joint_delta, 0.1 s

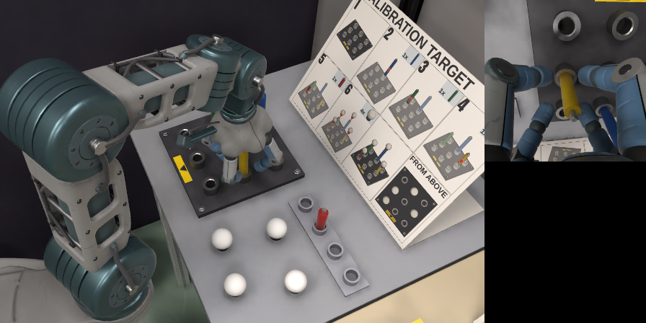R joints 78 -40 -1 123 -5 51 -16, 364 -348 79, 13 -4 -99, 94 -31 14, 46, tips 0 -32 157, 33 0 158, 0 32 157, -32 0 157. Torso joints 533. Base. Camera -207 -368 823, 60 2 -80, 3 -100 -1

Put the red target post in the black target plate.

R479513510440514580499501t500500500i500500500m500500500r501500500 B500500500
